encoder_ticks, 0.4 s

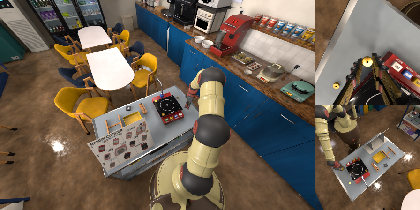R joints 32 34 35 72 0 38 -76, 581 -339 107, 0 0 -100, -70 71 0, 24. Torso joints 380. Base. Head -19 53. Camera 50 162 1014, 57 -19 -80, -33 -95 0
2408,2439,2447,2868,2047,2482,1180,24,380,0,0,2048,1832,2650

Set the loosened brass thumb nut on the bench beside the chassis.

2418,2481,2449,2841,2046,2465,1699,15,380,0,0,2048,1832,2650
